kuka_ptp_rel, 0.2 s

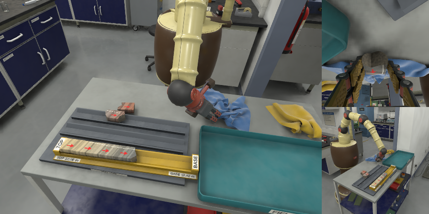R joints 0 36 53 58 29 72 22, 504 131 35, -53 45 -72, -64 -76 0, 47. Torso joints 269. Base. Camera 1110 5 583, -74 -9 -67, -15 99 3

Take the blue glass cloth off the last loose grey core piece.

PTP_REL {A1 -0.04, A2 -0.14, A3 0.07, A4 0.14, A5 0.01, A6 -0.08, A7 0.06}
GRIP(37.1)
